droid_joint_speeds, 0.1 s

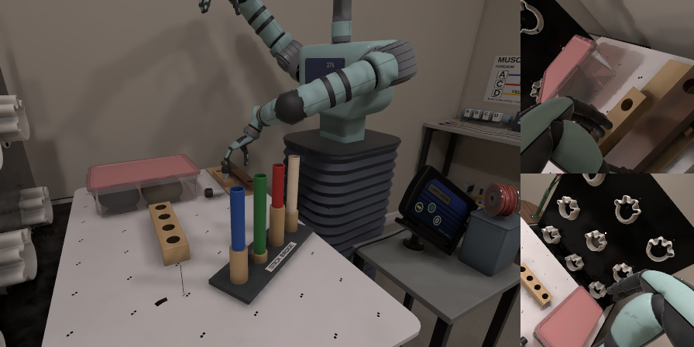R joints 142 58 -86 98 -109 106 -143, 428 -70 557, 0 0 -100, 100 0 0, 81, tips 13 -10 103, 18 89 104, 3 89 105. L joints 79 -3 -92 89 68 -109 145, 342 -165 61, 1 0 -100, -100 9 -1, 53, tips 13 -7 105, 18 -72 106, 3 -72 105. Torso joints 273. Base. Camera 814 762 429, -49 -79 -36, -85 52 1

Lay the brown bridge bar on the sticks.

[-0.01, 0.01, 0.00, 0.02, 0.00, -0.01, 0.01, 0.00, 0.000, 0.000, 0.000, 0.000, 0.000, 0.000, 0.000, 0.000, 0.000, -0.31, -0.06, -0.01, -0.18, -0.32, 0.07, -0.17, 0.34, 0.000, 0.000, 0.000, 0.000, 0.000, 0.000, 0.000, 0.000, 0.000, 0.004, 0.000, 0.000, 0.00]
